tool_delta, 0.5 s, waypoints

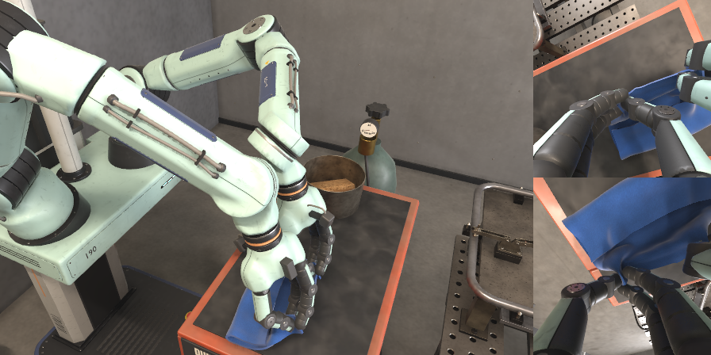R 46 634 444, 27 96 -12, 72 -12 68, 0, tips 0 -10 177, 15 10 180, -15 3 178. L 95 633 565, 27 96 -11, -68 11 -73, 0, tips 0 9 178, 15 1 176, -15 -10 179. Camera 701, 0 59 80, 100 0 0

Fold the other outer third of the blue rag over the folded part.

R522487484490477500501t500517492i500483492m500488494 L471509484509522504500t500482492i500507496m500515493
